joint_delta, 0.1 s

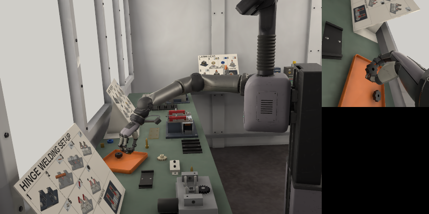R joints 94 10 75 68 -82 -38 -3, 582 141 930, 6 3 -100, 51 86 6, 25, tips 13 19 104, 20 57 105, 5 56 105, -9 36 47. Torso joints 772. Base. Camera 110 1194 1403, 28 -93 -25, -96 -28 -5

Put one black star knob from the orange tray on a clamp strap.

R541622517648468539467485t503529490i497484495m500489496r500500500 B500500500
